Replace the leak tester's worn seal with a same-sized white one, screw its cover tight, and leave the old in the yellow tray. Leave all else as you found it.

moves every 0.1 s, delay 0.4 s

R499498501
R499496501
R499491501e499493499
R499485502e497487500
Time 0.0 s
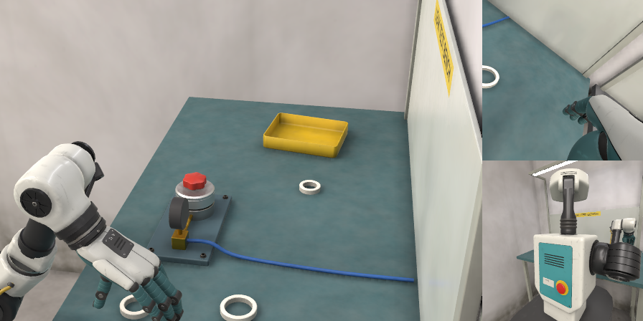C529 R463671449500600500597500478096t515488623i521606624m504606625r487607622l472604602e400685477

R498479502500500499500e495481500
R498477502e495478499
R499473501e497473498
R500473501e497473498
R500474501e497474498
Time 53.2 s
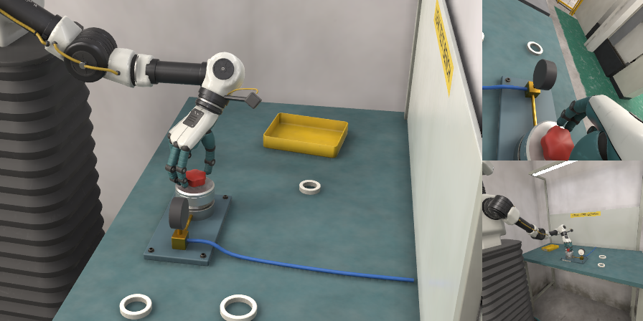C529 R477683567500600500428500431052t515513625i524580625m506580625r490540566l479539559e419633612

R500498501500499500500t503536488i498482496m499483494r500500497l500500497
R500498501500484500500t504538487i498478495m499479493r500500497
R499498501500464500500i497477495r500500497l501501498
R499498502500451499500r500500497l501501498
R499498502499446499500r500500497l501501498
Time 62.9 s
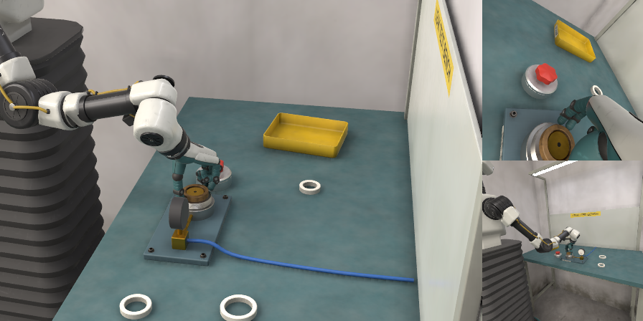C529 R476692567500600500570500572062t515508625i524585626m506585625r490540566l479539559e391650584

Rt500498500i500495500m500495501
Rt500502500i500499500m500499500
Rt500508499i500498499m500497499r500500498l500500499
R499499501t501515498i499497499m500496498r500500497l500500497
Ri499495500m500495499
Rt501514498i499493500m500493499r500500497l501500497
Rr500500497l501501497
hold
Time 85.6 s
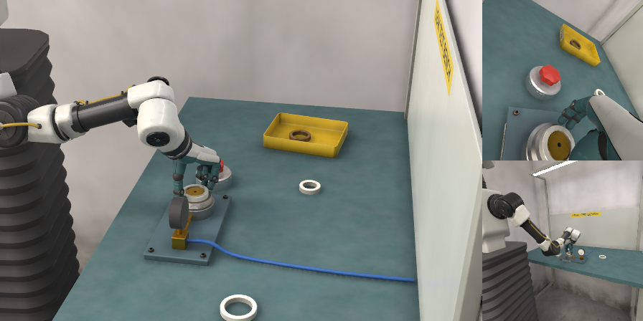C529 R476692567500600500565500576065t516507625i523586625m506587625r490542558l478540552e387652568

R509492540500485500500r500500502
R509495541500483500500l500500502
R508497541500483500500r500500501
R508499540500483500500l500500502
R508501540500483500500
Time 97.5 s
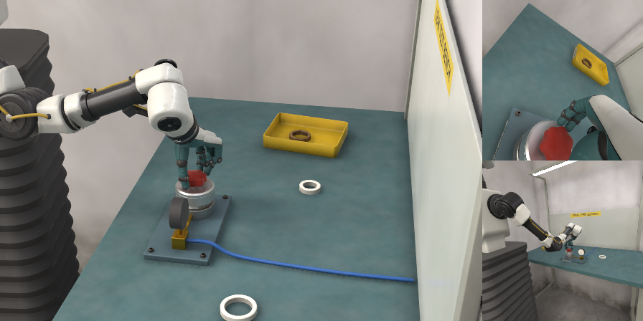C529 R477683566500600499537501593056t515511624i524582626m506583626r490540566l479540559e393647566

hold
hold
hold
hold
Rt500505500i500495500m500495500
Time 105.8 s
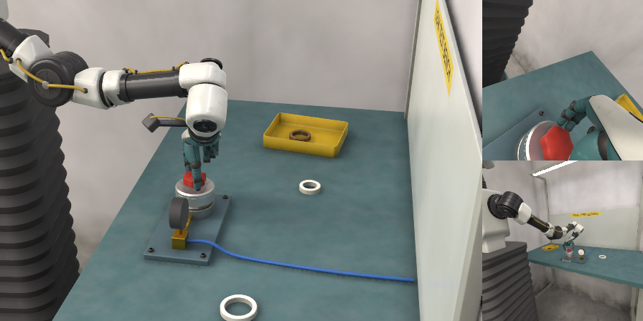C529 R477684567500600500481500598052t515513625i524580626m506580626r490540566l478540559e412631572

R499498500t504538487i498482495m499483493
R499497501500506500500t504536488i498482496r500500497l501500498
R499497501500520500500t504537487i498478495m500479494r500500497l501500498
R499497501500533500500l500500498
R498497501500543500500t503537487r500500497l500500498
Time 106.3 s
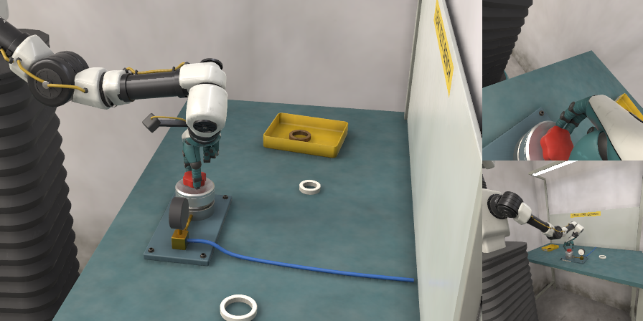C529 R477684567500600500481500598042t515519624i524576625m506576625r490540564l479540558e412631572

R498498501500549500500r500500497l500500498
R498498502500554500500
R499498502500555499500i496480495r500501498l500501498
R499498502500555499500t505536488m500481494l500501498
R499498502500555500500
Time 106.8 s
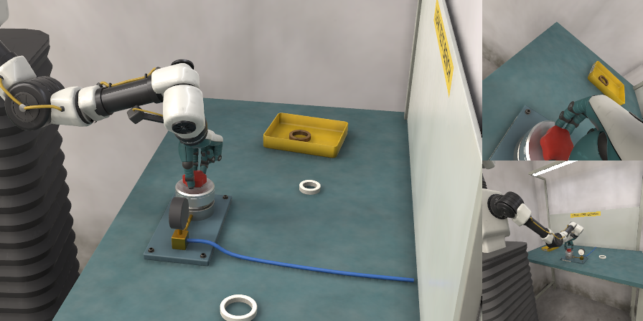C529 R477684566500600500531501595041t514520624i525576625m506576625r490540560l479540554e400642567

R500498502499555500500t505535489i497481496r499501499l500501499
R500498502499555500500
R500498502499554500500
R500498502499555500500m499482494r500501499
R500498502499555500500t505534489i498482496
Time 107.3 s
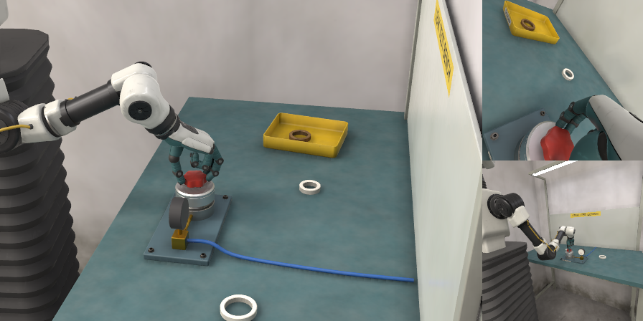C529 R476684567500600500596500528041t514519624i524576625m506576625r490541558l479541552e381657573

R500498502499555501500r500501499
R500498502499554501500r500501499
R501498502499555501500
R501498501499555501500
R501498501499555501500
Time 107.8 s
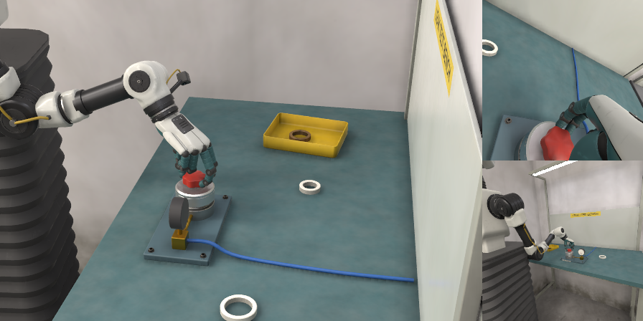C529 R476684567501600501577500436041t514519624i524575625m505575625r490542557l478541551e382660596

R500498501500555501500t506533490m501483495
R500498501500554501500
R500498501500542501500
R500497501499521501500
hold
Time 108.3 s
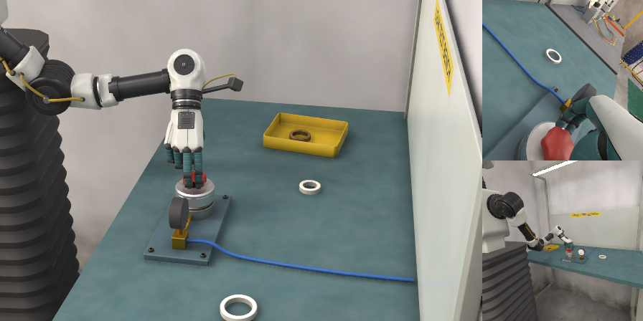C529 R476684567501600500491500400041t513519624i524575625m505575625r490543556l478542551e398649604

hold
R499498501500500500500
hold
hold
hold
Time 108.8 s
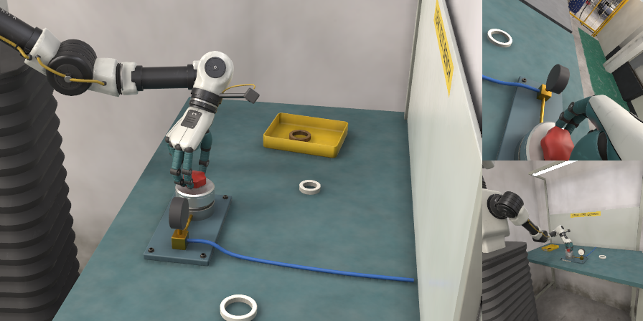C529 R476684567500600499446499416041t513519624i524575625m506575625r490543556l478542551e411637601

hold
R500498501500498501500t504518496i498490498m500491497
R500498501501496501500t500502500i500499500m500499500
R500498501501493501500t500498500i500502500m500502500
R500498501500488501500t500496500i500504500m500504500
R500498502500473500500t501491500i500509500m500508500r500499502l500499502
R498498502500457500500t501492500i500506500m500507500r500499504
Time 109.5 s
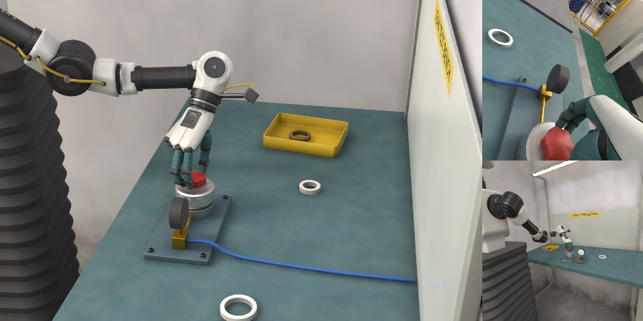C529 R476684567500600499447500415042t514519624i524576625m506576625r490543556l478542551e411637601

R496499502500448500500t501496500i500502500m500502500l501498505
R497498501499447500500t501501500i499499500r500499506l500499503
R498498501499447500500
R499499500499447500500r500499505l500500502
R499499500500447500500t500501500r500500502
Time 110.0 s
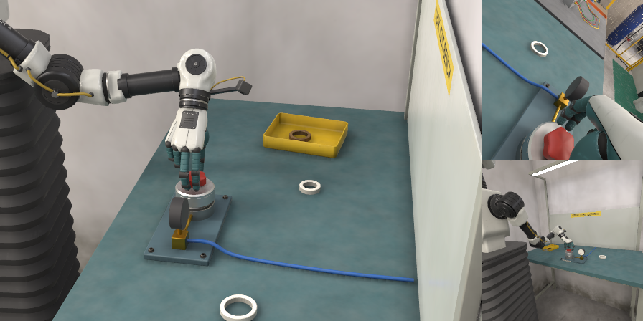C529 R477684567500600501491501400059t514509624i524583626m506584626r490542559l478541553e402646603

R499498501500446500500r500500502
R499498501500447500500l501500502
R500498501500447500500
R500498501501447500500
R499498501501446500500l500500501
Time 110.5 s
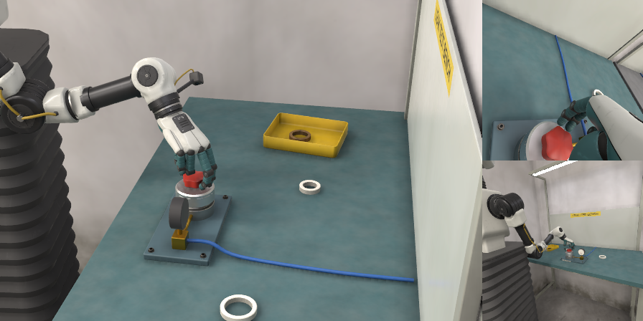C529 R476684567499600500576500435056t515511624i523582626m506582626r490540565l478539557e384659600

R499499500501447500500
R500498500501447501500
R500498501501447501500
R500497501501447501500
R499498501501447501500
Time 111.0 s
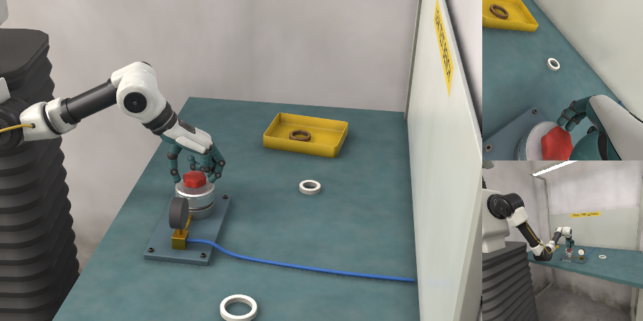C529 R476684567500600498597500524056t515511624i523582626m506582626r490540566l479539559e379660579

R499497501501448501500
R499497501501452501500
R499497501501457501500
R499497501500466501500
R498497502500481500500
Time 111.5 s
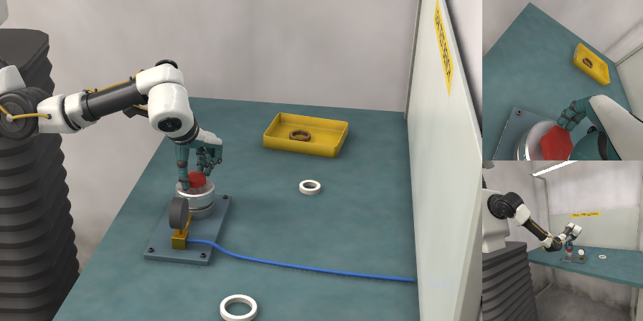C529 R477684566500600499537501593056t515511624i523582626m506582626r490540566l479539559e394647567

hold
R497498500500499500500
hold
hold
Rt500509500i500491500m500490500
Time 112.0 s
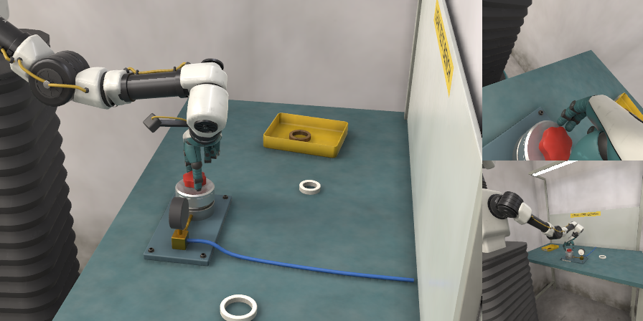C529 R477684567500600500481500598056t515511624i523582626m506582626r490540566l479539559e412631572

Rt500512500i500488500m500488500
R499498502t500504500i500495500m500495500
Rt501511498i499496499m500496498r500500499l500500499
Rt502527493i499489497m500490495r500500497l500500497
Rt504539487i498482496m500483494l501500497
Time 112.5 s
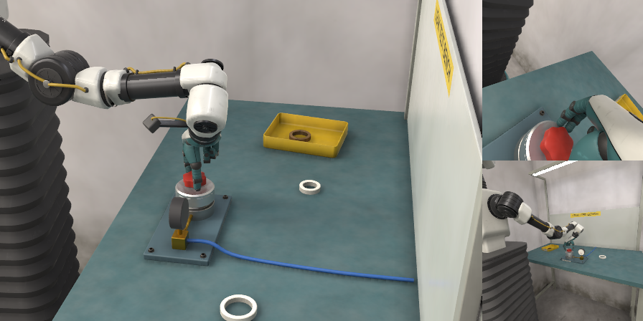C529 R477684566500600500481500598047t515515625i524578626m506578626r490540566l479539559e412630572

R499498501500506500500t503537488m500483494r500500497
R499498501500520500500t503538487i498479495m500479494r500500497l501501498
R498497502500533500500l500500498
R498498502499541499500r500500497l500500498
R499498501500548499500t504536488i498481496m499481494r500500497l500500498
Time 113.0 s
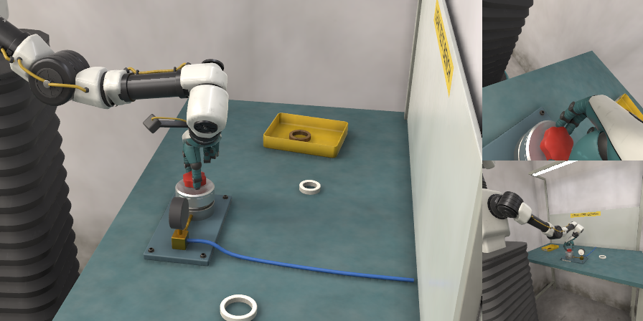C529 R477684566500600500481500598041t516519624i524576625m506576625r490540563l479539557e412630572

R499498501500553500500l500501498
R499498502500555500500t505538487r500501497l500501498
R499498502500555500500t505537488l500501498
R499498502500554499500t505536488
R500499503500554500500t505535489i497482496m499482494r499501499l500501499
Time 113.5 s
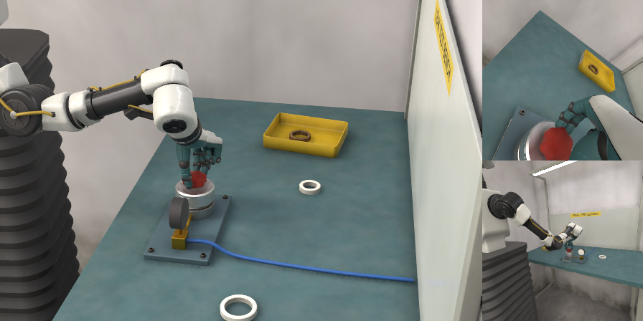C529 R476684566500600500547500588041t514519624i525575625m507576625r490540559l479540554e396646567

R500499503499555500500
R500499502499555500500t505534489i497483496m499483494r499501499
R500499502499555500500m499483495r500502499
R500499502499555501500i498483496
R501499502499554501500t504535489
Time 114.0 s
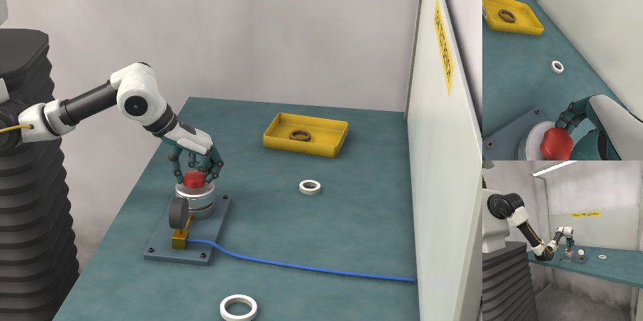C529 R476684567500600501599500511041t515519624i524575625m506575625r490542557l478541551e380659577

R501499502499555501500
R501499502499555501500
R501499502499555501500
R501499501500555501500
R501498501500555501500
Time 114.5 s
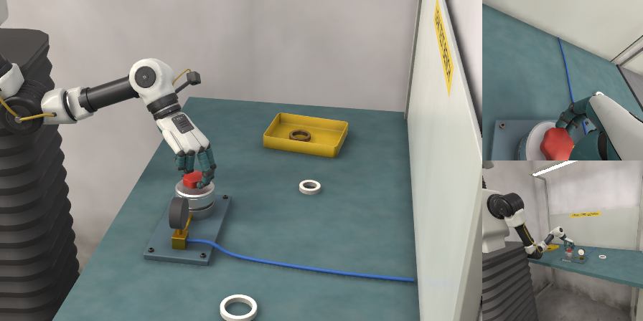C529 R476684567500600500565500424041t515519624i524575625m505575625r490543556l478542551e384659599

R500498501500555501500
R500498501499543501500
R499498501500522501500
R499498501500507501500
Rt507534489
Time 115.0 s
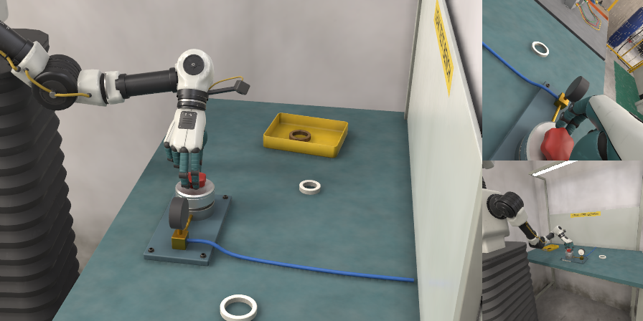C529 R477684567501600500473500404041t514519624i524575625m505575625r490543556l478542551e402646603

hold
hold
R499498501501498501500t503518497i499491499m500491498
R499498501501496501500t499500500i500499500m500499500
R499498501500494501500t499498500i500502500m500502500
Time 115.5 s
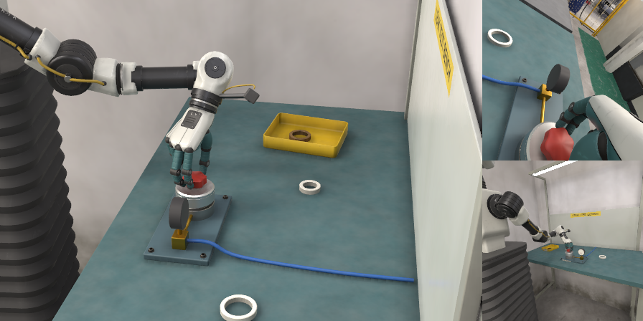C529 R477684567501600499446499416041t514519624i524575625m505575625r490543556l478542551e411637601

R499498502500489501500t499497500i500504500m500504500
R499499502500473500500t500492500i500509500m500509500r500499502l500499501
R499499502500457500500m501508500r500496504l500500503
R497499502500449500500t501496500i500502500m501502500r500499505l500499503
R497497501500447500500t501501500r500499503l501498506
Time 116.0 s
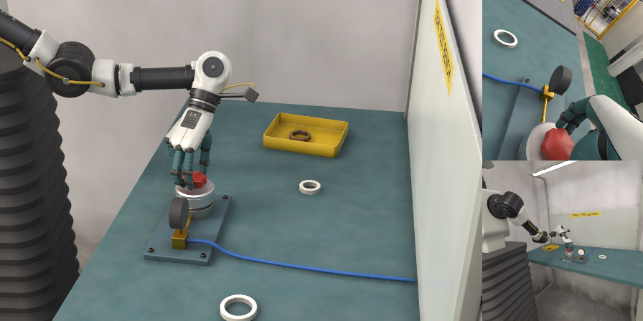C529 R477684567500600500452500412046t514516625i524577626m505577626r490543556l478542551e410638601

R498498500499447500500r500501504
R499499500499446500500l500500503
R499499501500446500500r500501503l500500502
R499498501500447500500r500500502
R499498501500447500500
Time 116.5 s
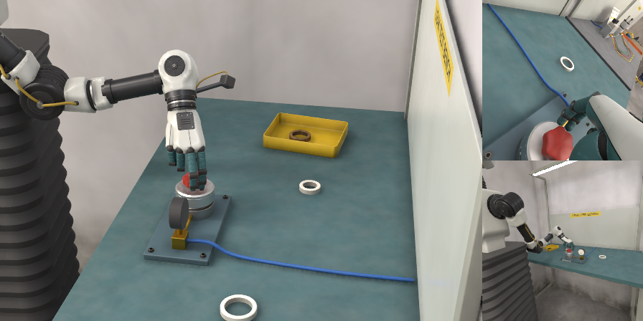C529 R476684567500600501528501404057t515510625i524582626m506583626r490541561l478540556e394652604

R499499501500447500500r500499501l501500501
R499499501501447500500r500499501
R500498501501447500500
R500498500501447500500r500499501
R500498500501447501500
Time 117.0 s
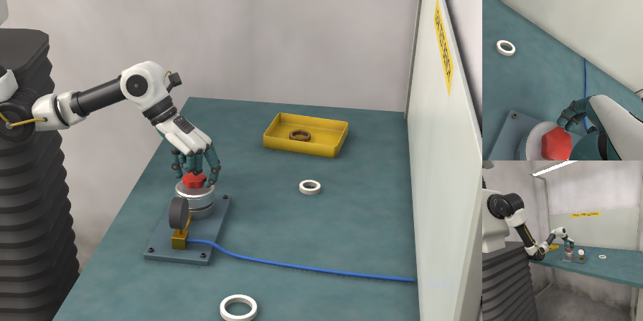C529 R476684567499600499595500468056t515511625i524582626m506582626r490541564l478539559e381661593

R499498501501447501500
R499498501502446501500
R499498501502447501500
R500497500501448501500
R500497501501452501500
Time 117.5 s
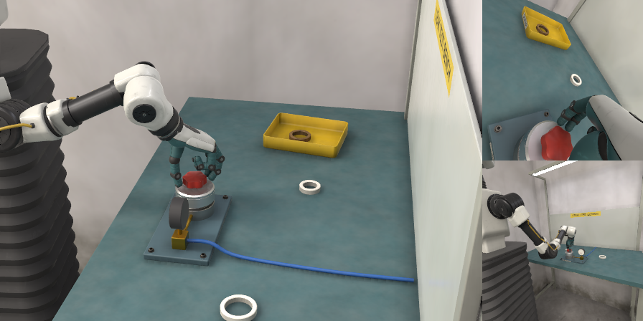C529 R476684567500600498582501558056t515511625i524582626m506582626r490540566l479539560e382656571

R499497502500457501500
R498497502500466500500
R498497502500481500500
R498497501500493500500
hold
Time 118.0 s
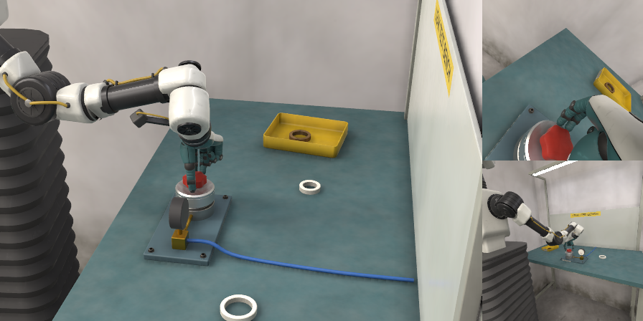C529 R477684566500600500498500600056t515511625i524582626m506582626r490540566l479539560e407636570

hold
Rt500509500i500491500m500490500
Rt500511500i500488500m500488500
Rt500511500m500494500
Rt500503499i499497499m500497499
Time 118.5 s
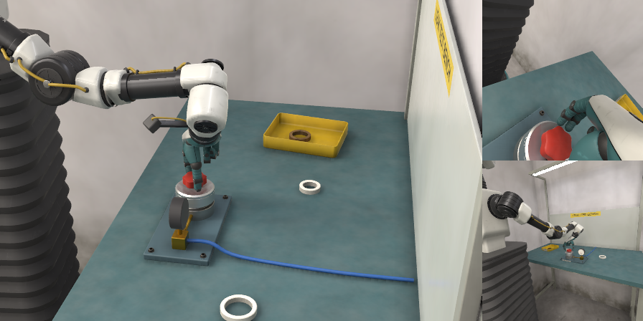C529 R477684567500600500480500598056t515511625i524582626m506582626r490540566l479539560e412630572

Rt501519496i499491498m500491497r500501498l500500498
Rt503533490i498483496m500484494r500500497
R499498500500506500500t504539486i498479494m499480492r500500497l500500497
R498498500500520500500t504538487r500500497
R498498501499533500500t505539486i497477494m499479492r500500497l501501498
R498498501499542500500r500500497l501501498
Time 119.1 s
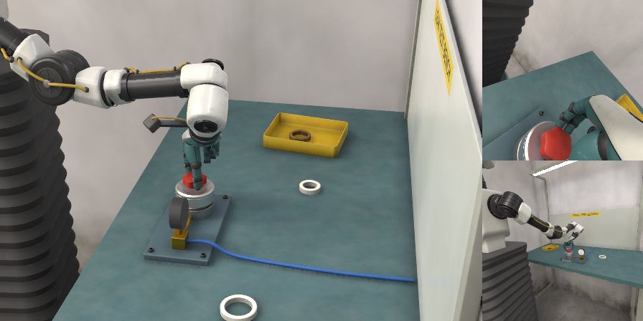C529 R477684567500600500481500598043t515517625i524576626m506575626r490540566l479539559e412630572

R498498501500548499500m500479493r500500497l501501498
R498498501500553499500t505537487i498478495m500480493l500500498
R498498502500555499500t505535488i498479495m500481494r500501497l500500498
R498498502500555500500t505533489i498480495m500481494l500500498
R498498503500555500500t505532490m499482494l500500498
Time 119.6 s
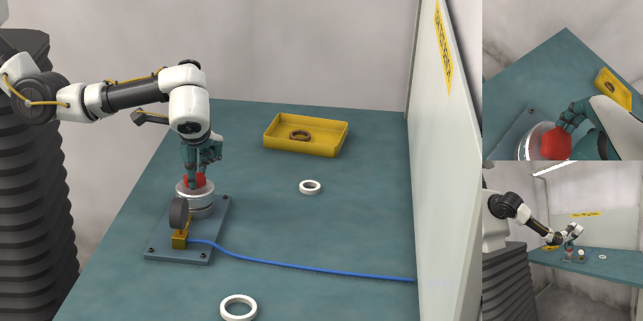C529 R477684567499600499521501598040t514519624i524575625m506574625r490540561l479540555e401642568

R499498503500555499500t505531491i497482496m499483495r499501499l500501498
R499498503499555499500t505530491r499501499
R499498502499555500500m500484495l500501499
R499498502499555500500t505529492i498483496r500501499
R500498502499555500500t505530492i498482496r500502499
